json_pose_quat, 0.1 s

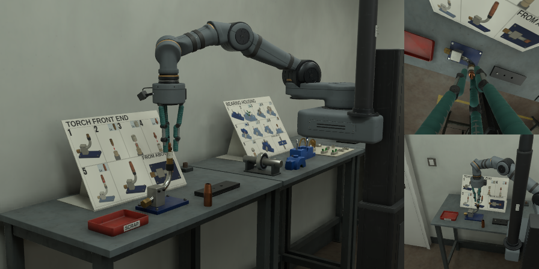R 444 448 1034, 0 0 -100, 88 -47 0, 22. Base. Camera -574 1620 1306, 60 -79 -15, -80 -61 0
{"arm": {"position": [0.444, 0.448, 1.034], "rotation": [0.001, 0.857, 0.515, -0.003], "gripper": 0.022}, "base": [0.000, 0.000, 0.000]}

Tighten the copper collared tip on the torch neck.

{"arm": {"rotation": [0.001, 0.771, 0.636, -0.002]}}
